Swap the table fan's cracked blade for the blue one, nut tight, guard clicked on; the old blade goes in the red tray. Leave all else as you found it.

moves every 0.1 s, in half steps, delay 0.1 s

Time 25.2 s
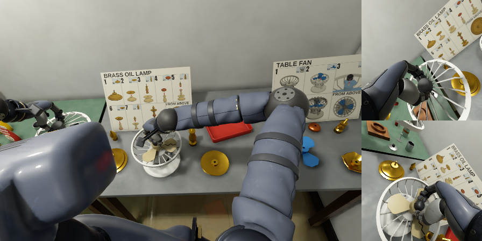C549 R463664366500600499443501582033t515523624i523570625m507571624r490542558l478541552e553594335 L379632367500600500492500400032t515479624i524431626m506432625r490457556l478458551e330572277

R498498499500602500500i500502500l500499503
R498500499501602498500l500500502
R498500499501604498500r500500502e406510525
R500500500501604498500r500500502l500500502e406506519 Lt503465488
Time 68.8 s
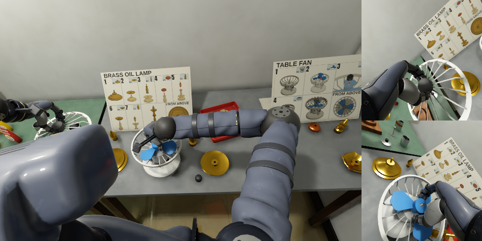C549 R463668366502600503439499579047t515515624i524577625m507578626r490541558l478541553e556606334 L379632367501600500492500400032t516479624i525432625m507433625r490457556l478458551e330573277

Rm500501499r500499504l501500503
Rl500500503
R501490498r500500502l500500502
R501480498r500500502
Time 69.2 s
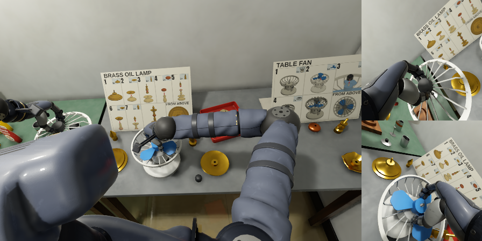C549 R463667366502600503439499579052t515513624i524580625m507581625r490540563l478540557e556606334 L379633367501600500492500400032t516479624i525432625m507433625r490457556l478458551e330573277

R503468497r500500502l500500502
R513460493t500501500r500500502l501499502
R533464483497502501500m500499500r500500502
R553474473496504501500m500500501
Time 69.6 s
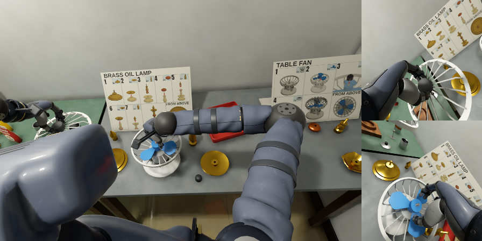C549 R464661365501600503439499579051t515514624i524580625m507581625r490540565l479539559e558602333 L378633367501600500492500400032t516479624i525432625m507433625r490457556l478458551e330573277

R573486462496504501500t501505500i500498500m500498500r499500500l500500499
R584492453497504503500t501500500i500500501m499500500l500501500
R589496450497504501500t500504500i500498500m500497500r500500499l500500499e585492428
R589498450498504499500t499500500i500499500m500500501r500500501l500500501e579490422
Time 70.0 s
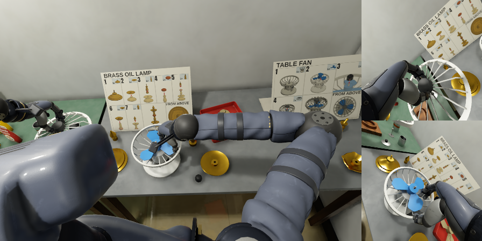C549 R483658354500600500442500581048t515516624i524579626m506579625r490540565l479539559e577600319 L379632367501600500492500400032t516479624i525432625m507433625r490457556l478458551e330572277

R585502451500504500500t500499500m500499500r500500501
R580512454498506499500t500499500i500499500m500499500
R564532464498506499500
R544554474l500500499
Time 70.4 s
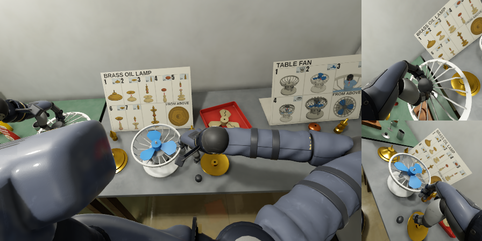C549 R499659346500600500445500583047t515516624i524578625m506578625r490540566l479539560e589600305 L379633367501600500492500400032t516479624i525432625m507433625r490457556l478458551e330572277

R525576487500504500500
R509592497501506498500
R502596501
R499588502500504500500
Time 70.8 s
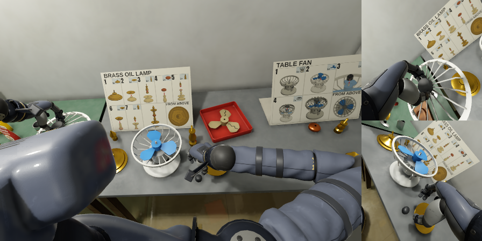C549 R504679343500600500447500585046t515516624i524577625m506577625r490540566l478539559e592611299 L379632367501600500492500400032t516479624i525432625m507433625r490457556l478458551e330572277

R500566500e491530510
R499542497
R500518500
hold
